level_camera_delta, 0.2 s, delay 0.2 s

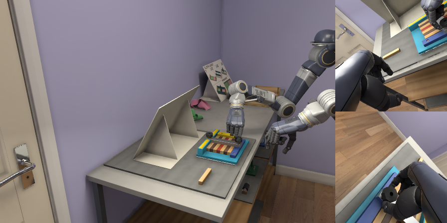R 301 518 1104, 0 100 0, -26 0 -97, 13, tips 13 27 124, 15 68 125, 7 44 70, -10 40 63, -21 39 56. L 377 450 873, -16 99 5, 94 17 -28, 26, tips 15 -19 124, 15 -75 125, 7 -44 74, -10 -40 66, -22 -39 59. Base. Camera 596, -1 32 95, 100 4 0

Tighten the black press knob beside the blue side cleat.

R500500499501607500487t504524492i504477492m500500496r500501496l500501497 L500500500500500500499t500500500i500500500m500500500r500500500l500500499 B500500500
